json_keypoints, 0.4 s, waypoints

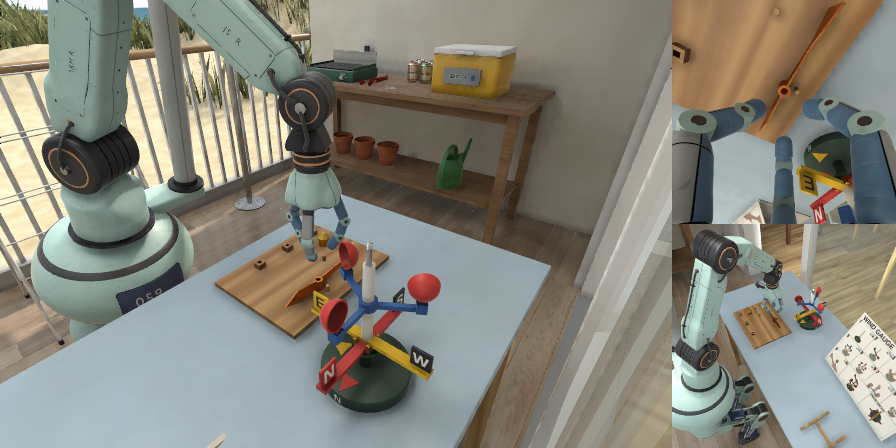R 377 168 869, 0 0 -100, 100 -3 0, 39, tips 0 -27 147, 24 14 147, -24 14 146. Base. Camera 758 -238 1240, -55 66 -51, 78 63 -2
{"arm": {"points": [376.9, 168.6, 989.5, 347.2, 168.9, 869.6, 405.9, 167.2, 869.4], "thumb": [0.0, -27.3, 146.6], "index": [23.7, 13.6, 146.9], "middle": [-23.8, 13.5, 146.3]}, "base": [0.0, 0.0, 0.000]}

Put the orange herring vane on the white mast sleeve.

{"arm": {"points": [376.5, 167.3, 908.7, 347.1, 167.8, 788.6, 406.3, 167.3, 788.7], "thumb": [0.0, -27.8, 146.5], "index": [23.8, 13.9, 146.9], "middle": [-23.8, 13.6, 146.3]}, "base": [0.0, 0.2, 0.000]}
